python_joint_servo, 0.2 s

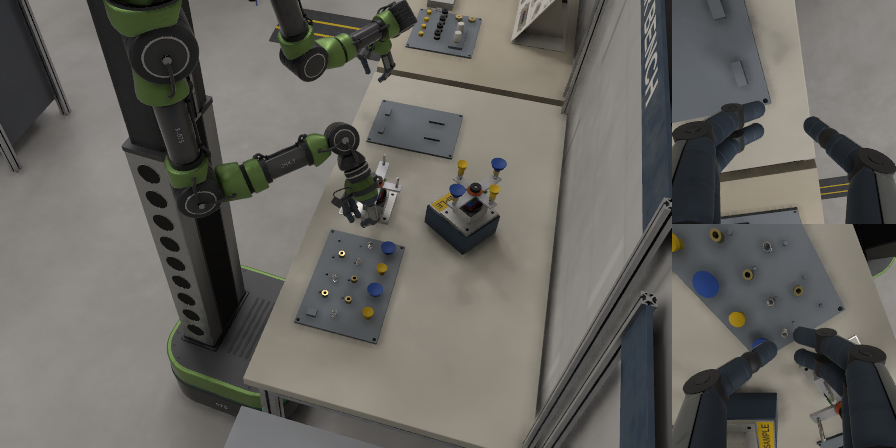R joints -42 -5 107 -37 -85 -114, 401 -15 154, 0 0 -100, -90 43 0, 14, tips 0 -15 143, 12 17 145, -12 16 145. L joints 59 8 86 -39 -105 -79, 237 608 122, -1 0 -100, -97 22 1, 36, tips 0 27 145, 12 -26 147, -12 -26 146. Torso joints 841. Base. Camera 709 -1020 1374, -22 61 -76, 94 35 1
right.servo_j([-0.741, -0.088, 1.860, -0.640, -1.489, -1.990])
right.gripper.move(0.014)
right.move_thumb(0.000, -0.015, 0.143)
right.move_index(0.012, 0.017, 0.145)
right.move_middle(-0.012, 0.016, 0.145)
left.servo_j([1.024, 0.139, 1.506, -0.689, -1.835, -1.371])
left.gripper.move(0.036)
left.move_thumb(0.000, 0.027, 0.145)
left.move_index(0.012, -0.026, 0.147)
left.move_middle(-0.012, -0.026, 0.146)
torso.move(0.841)
base.move(0.000, 0.000, 0.000)

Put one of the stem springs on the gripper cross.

right.servo_j([-0.587, -0.173, 1.875, -0.645, -1.417, -1.976])
right.gripper.move(0.016)
right.move_thumb(0.000, -0.021, 0.146)
right.move_index(0.012, 0.020, 0.147)
right.move_middle(-0.012, 0.019, 0.147)
left.servo_j([1.023, 0.140, 1.504, -0.689, -1.832, -1.369])
